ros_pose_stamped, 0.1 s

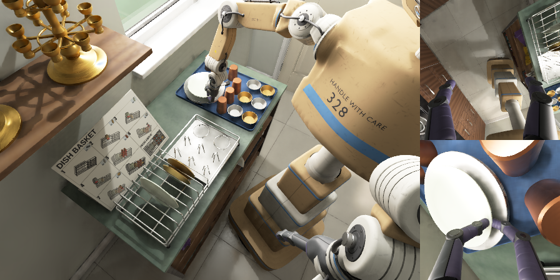R 132 -640 884, -4 -38 -92, 26 89 -38, 0, tips 0 -8 143, 0 8 144. L 440 172 1338, 0 0 -100, 0 -100 0, 126, tips 0 75 146, 0 -74 147. Base. Camera 614 93 1848, -30 -44 -85, -84 55 1
right_pose: {position: {x: 0.1318, y: -0.6396, z: 0.8840}, orientation: {x: 0.135, y: 0.971, z: -0.196, w: 0.005}}
right_gripper: {position: 0.0000}
right_thumb: {thumb_x: 0.0000, thumb_y: -0.0079, thumb_z: 0.1433}
right_index: {index_x: 0.0000, index_y: 0.0076, index_z: 0.1442}
left_pose: {position: {x: 0.4402, y: 0.1722, z: 1.3382}, orientation: {x: -1.000, y: 0.000, z: 0.001, w: 0.001}}
left_gripper: {position: 0.1261}
left_thumb: {thumb_x: 0.0000, thumb_y: 0.0746, thumb_z: 0.1460}
left_index: {index_x: 0.0000, index_y: -0.0741, index_z: 0.1465}
base: {forward: 0.0000, left: 0.0000, turn_left: 0.000}

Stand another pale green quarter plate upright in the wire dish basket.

right_pose: {position: {x: 0.1322, y: -0.6395, z: 0.8866}, orientation: {x: 0.135, y: 0.971, z: -0.195, w: 0.006}}
right_thumb: {thumb_x: 0.0000, thumb_y: 0.0157, thumb_z: 0.1292}
right_index: {index_x: 0.0000, index_y: -0.0281, index_z: 0.1193}
left_pose: {position: {x: 0.4402, y: 0.1721, z: 1.3383}, orientation: {x: -1.000, y: 0.000, z: 0.001, w: 0.001}}
